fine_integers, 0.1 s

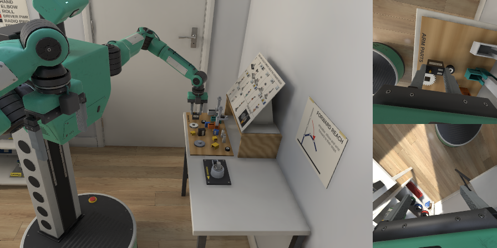R 400 -358 525, 1 -1 -100, 0 100 -1, 110. L 353 653 69, 0 0 -100, 90 43 0, 39. Base. Camera 822 -742 903, -30 79 -53, 92 39 6
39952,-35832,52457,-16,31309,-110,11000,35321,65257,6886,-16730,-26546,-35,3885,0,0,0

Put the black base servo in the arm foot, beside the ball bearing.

39913,-35866,52461,-17,31305,-105,11000,35759,64621,9283,-16379,-26759,-20,2906,-5,-2,-5
